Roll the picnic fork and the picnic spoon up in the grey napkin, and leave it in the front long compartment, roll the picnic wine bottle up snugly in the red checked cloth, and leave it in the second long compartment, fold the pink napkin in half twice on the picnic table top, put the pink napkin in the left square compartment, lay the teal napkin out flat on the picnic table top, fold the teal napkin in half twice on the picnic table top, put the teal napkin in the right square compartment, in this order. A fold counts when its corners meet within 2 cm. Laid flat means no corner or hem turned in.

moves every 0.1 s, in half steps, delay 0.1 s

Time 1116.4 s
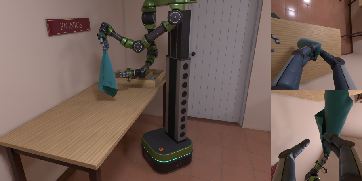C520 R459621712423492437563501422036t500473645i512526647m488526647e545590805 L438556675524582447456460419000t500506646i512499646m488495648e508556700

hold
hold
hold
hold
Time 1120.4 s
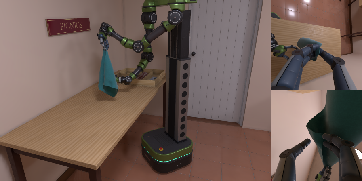C520 R431626687443477421581499441032t500475646i512524646m488524646e528593774 L438556675524582447456460419000t500506646i512499646m488495648e508556700

hold
hold
hold
hold
hold
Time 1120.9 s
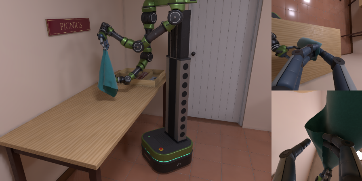C520 R430626686443478421581499441032t500475646i512524646m488524646e527593773 L438556675524582447456460419000t500506646i512499646m488495648e508556700

hold
hold
hold
R508498502
R512498506
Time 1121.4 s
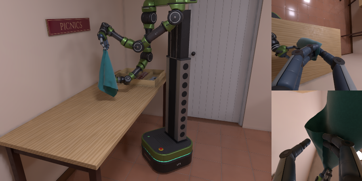C520 R430626686443478421581499441032t500475646i512524646m488524646e527593773 L438556675524582447456460419000t500506646i512499646m488495648e508556700

R518498510
R522500512
R524500512
R524500508
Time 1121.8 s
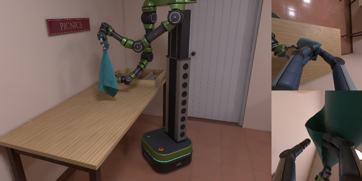C520 R433626687443478421581499441032t500475646i512524646m488524646e530593776 L438556675524582447456460419000t500506646i512499646m488495648e508556700

R520498504
R516498498
R512498490
R508498486
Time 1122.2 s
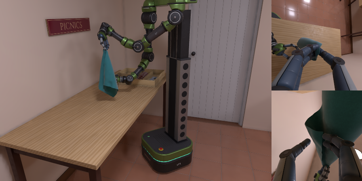C520 R435626688443478421581499441032t500475646i512524646m488524646e531594777 L438556675524582447456460419000t500506646i512499646m488495648e508556700

R504498484
R498500486
R492500488
R488500490
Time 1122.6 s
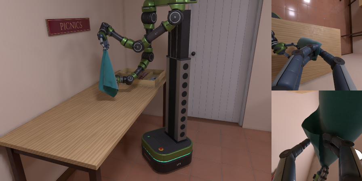C520 R436626686443478421581499441032t500475646i512524646m488524646e529593775 L438556675524582447456460419000t500506646i512499646m488495648e508556700

R482498492
R478498496
R478498498
R482498498
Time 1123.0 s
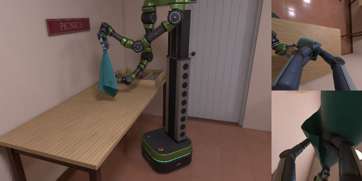C520 R432626684443478421581499441032t500475646i512524646m488524646e527593773 L438556675524582447456460419000t500506646i512499646m488495648e508556700

hold
hold
R500498500
hold
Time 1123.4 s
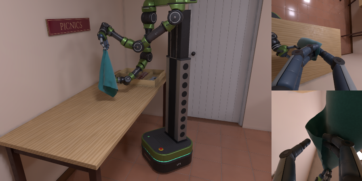C520 R430626684443478421581499441032t500475646i512524646m488524646e526593772 L438556675524582447456460419000t500506646i512499646m488495648e508556700

R502498500
hold
hold
hold
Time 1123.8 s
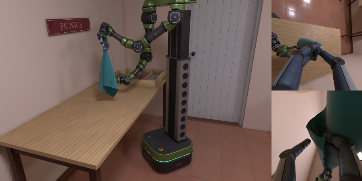C520 R430626684443478421581499441032t500475646i512524646m488524646e526593772 L438556675524582447456460419000t500506646i512499646m488495648e508556700

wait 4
Rt500506500i500496501m500496501
hold
Ri500495500m500496500
Rt500506500i500494500m500494500
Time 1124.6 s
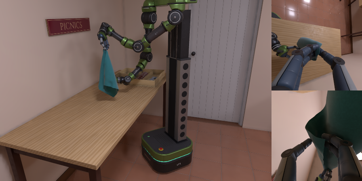C520 R430626684443478421581499441024t500480646i512520647m488521647e526593772 L438556675524582447456460419000t500506646i512499646m488495648e508556700

Rt500506500i500494500m500494500
Rt500506500i500494500
Rt500506500i500494500m500494500
Rt500506500i500494500m500494500
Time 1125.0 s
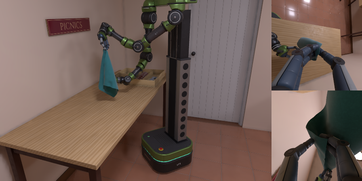C520 R430626684443478421581499441011t500487646i512514647m488515647e526593772 L438556675524582447456460419000t500506646i512499646m488495648e508556700

Rt500506500i500494500m500494500
Rt500506500i500494500m500494500
Rt500506500i500494500m500494500
Rt500506500i500494500m500494500
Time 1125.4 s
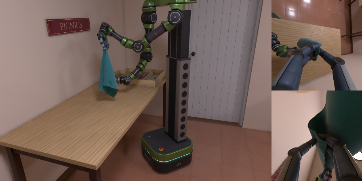C520 R430626684443478421581499441000t500493646i512508647m488509647e526593772 L438556675524582447456460419000t500506646i512499646m488495648e508556700

Rt500506499i500493499m500493499
Rt500503499m500492499
Rt500508497i500493497m500493497
Rt500514494i500488495m500489495
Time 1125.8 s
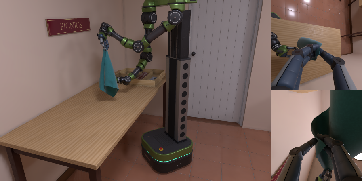C520 R430626684443478421581499441000t500493647i512506648m488507649e526593772 L438556675524582447456460419000t500506646i512499646m488495648e508556700

Rt500519490i500485492m500485492
Rt500519490i500484492
hold
hold
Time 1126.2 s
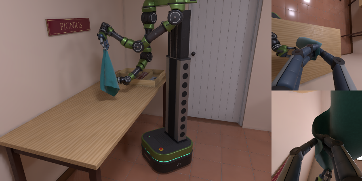C520 R430626684443478421581499441000t500495647i512506648m488507648e526593772 L438556675524582447456460419000t500506646i512499646m488495648e508556700

hold
hold
hold
hold
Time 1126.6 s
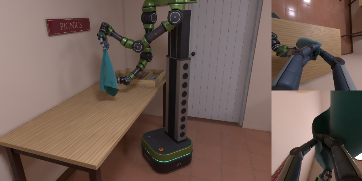C520 R430626684443478421581499441000t500495647i512506648m488507648e526593772 L438556675524582447456460419000t500506646i512499646m488495648e508556700

hold
hold
hold
hold
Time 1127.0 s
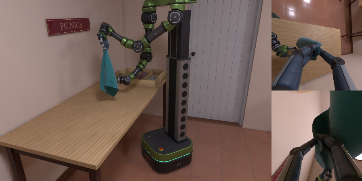C520 R430626684443478421581499441000t500495647i512506648m488507648e526593772 L438556675524582447456460419000t500506646i512499646m488495648e508556700

hold
hold
hold
hold
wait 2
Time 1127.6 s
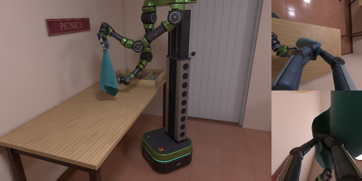C520 R430626684443478421581499441000t500495647i512506648m488507648e526593772 L438556675524582447456460419000t500506646i512499646m488495648e508556700

hold
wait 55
R502496502504502500500 L504498498
R500490506506504498500 L506500496502502502500
R498484510510506496500 L506500492502504504500
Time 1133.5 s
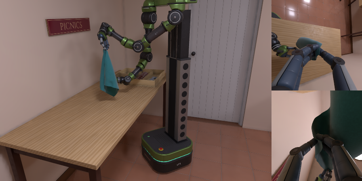C520 R430626685442479421581500441000t500495647i512506648m488507648e527593773 L438556675523582447456461419000t500506646i512499646m488495648e508556700

R496480514514508494500 L508502490504506506500
R494476516520510492500 L510502488504508506500
R492470518524512490500 L512504484504510508500
R490466520526516488500 L512506482506512508500
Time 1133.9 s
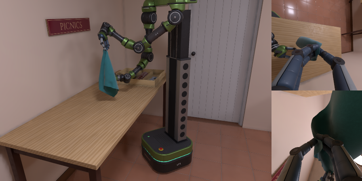C520 R428623687438488423578502437000t500495647i512506648m488507648e531594777 L439556674519583448454461420000t500506646i512499646m488495648e510559699

R488462520530518486500 L512508478506512510500
R486460518532518486500 L510510476508512510500
R486460516534516486500 L510512476508514510500
R486460516534512488500 L510512476508514510500
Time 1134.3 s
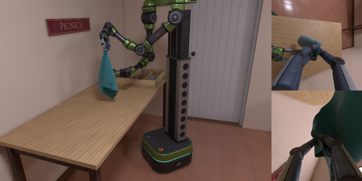C520 R426618691430506429571507430000t500495647i512506648m488507648e534594780 L440558670511586450451461422000t500506646i512499646m488495648e514564696

R486462516536506490500 L510512476508514512500
R484462516538500494500 L510510474508512512500
R482462514540496496500 L508512474508514512500
R480462514540494498500 L506512474506514512500
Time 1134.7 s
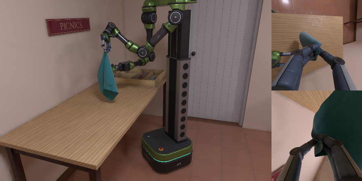C520 R423612694429524434570517431000t500495647i512506648m488507648e534594781 L441560666502589454447462424000t500506646i512499647m488495648e518569693

R480464514540492498500 L504514474506514510500
R482464512540492498500 L504516476506514510500
R482466512542492498500 L504516476506514508500
R482466510542492498500 L504518474506516508500
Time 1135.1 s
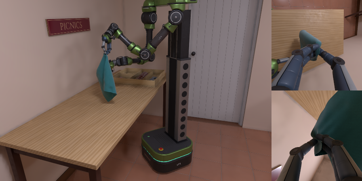C520 R419606696432540438573531439000t500495647i512505648m488507648e532594779 L441563662493590458443462427000t500506646i512499647m488495648e523573689

R480466512542492498500 L502520472504518506500
R480464512540492498500 L500522470504518506500
R480466510540492496500 L500522468504518506500
R482464508540492498500 L498522468504518506500
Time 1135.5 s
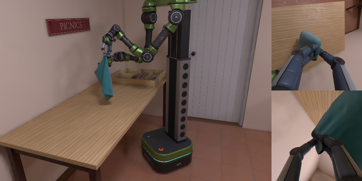C520 R416601698436555447576542451000t500495647i512505648m488507648e528593776 L440566658486591461438461432000t500506646i512499647m488495648e527576686

R482468508540490498500 L498524466504518506500
R482468508538486498500 L498524468504518506500
R482470508536482496500 L498522468504518506500
R482468506534478496500 L496522470502518506500
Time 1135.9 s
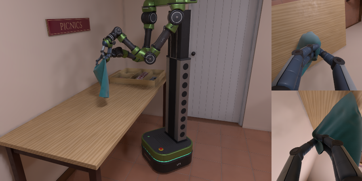C520 R412596700440567456580550467000t500495647i512505647m488507648e523592771 L439570652479591465432461438000t500506646i512499647m488495648e532579682

R482468506534476496500 L496522472502518506500
R482468504532476494500 L496524474504518506500
R482470502532474494500 L494524474504518506500
R482470502532474494500 L492522476506518506500
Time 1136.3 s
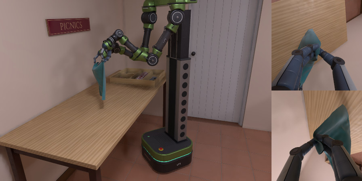C520 R409592700448577463585552488000t500495647i512505647m488507648e516591767 L438575648473591470427460444000t500506646i512499647m488495648e536582679

R480472500532474496500 L488522480506516506500
R480470500532474496500 L486522482506516506500
R482472500532474496500 L484522482506518506500
R484472500530476496500 L484520482504516504500
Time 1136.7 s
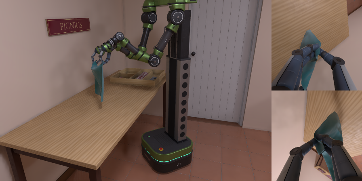C520 R406588701455584470587549510000t500495647i512505647m488507648e508588763 L435579644468591476423460450000t500506646i512499647m488495648e538583676

R486476498526480496500 L484518484504516504500
R488480500522482496500 L486514486504512504500
R490482500520484496500 L488512490504512504500
R494486502516488496500 L490510492
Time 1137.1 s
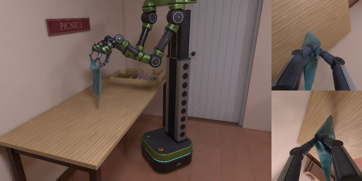C520 R403584700461589478586544527000t500495647i512504647m488507648e502585759 L432582642464591481420459456000t500506646i512499647m488495648e539583674

R496490500512492498500 L494508494502506502500
R498494502 L496504496
L500500498
L502498500500502500500
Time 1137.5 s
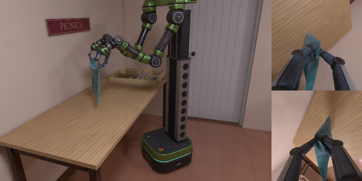C520 R402583701463591483585541534000t500495647i512504647m488507648e499583758 L430583640463591483419459458000t500506646i512498647m488496648e539583673

hold
hold
hold
hold
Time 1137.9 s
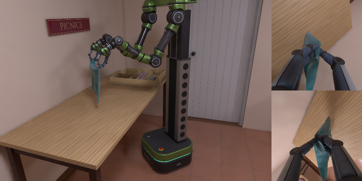C520 R402583701463591483585541534000t500495647i512504647m488507648e499583758 L430583640463591483419459459000t500506646i512498647m488496648e539583673

hold
hold
hold
hold
hold
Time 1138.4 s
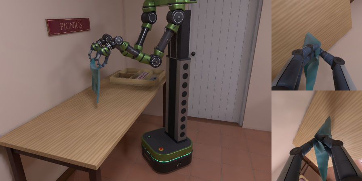C520 R402583701463591483585541534000t500495647i512504647m488507648e499583758 L430583640463591483419459459000t500506645i512498647m488496648e539583673

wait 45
R496498498 L496498496
R488498496 L488498492
R478498492500498502500 L480498488498498502500
R470500488498498502500 L472500484498498504500
